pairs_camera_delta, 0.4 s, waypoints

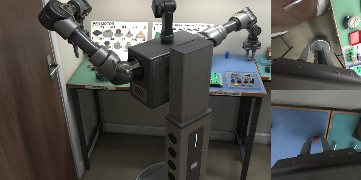R 807 -226 2145, 4 86 51, 99 -11 9, 32. L -292 -195 1635, 5 86 51, 73 -38 57, 39. Base. Camera 962, -4 -86 -51

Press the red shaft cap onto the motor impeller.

R: position x=+0 y=+3 z=+1 rotation rx=+0.1 ry=+0.0 rz=-0.1 grip=-25 | L: position x=+0 y=+0 z=+0 | base forward=+0 left=+0 turn_left=+0.0
